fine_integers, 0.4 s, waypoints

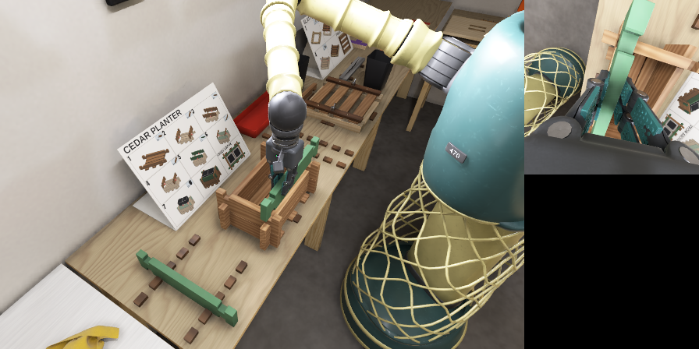R 624 -142 201, 0 0 -100, 59 -81 0, 19. Camera 915 410 854, -27 -65 -71, -92 38 0
62419,-14243,20099,-29841,-9789,70,1851

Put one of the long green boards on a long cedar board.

62608,-14313,19699,-29899,-9847,35,0
